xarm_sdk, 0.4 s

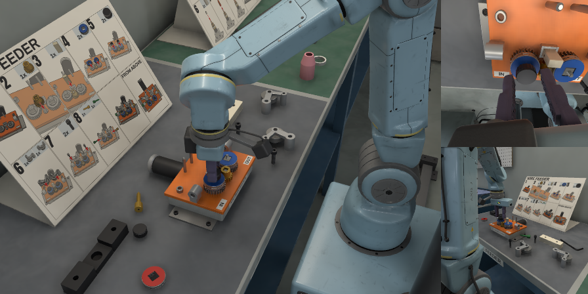R 346 222 91, 0 0 -100, 29 -96 0, 31. Camera 63 773 698, 33 -68 -66, -91 -41 -3
arm.set_servo_cartesian([345.9, 221.7, 91.0, 180.0, -0.1, 17.0])
arm.set_gripper_position(364)

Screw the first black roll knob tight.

arm.set_servo_cartesian([337.6, 214.2, 91.0, 180.1, 0.0, 61.9])
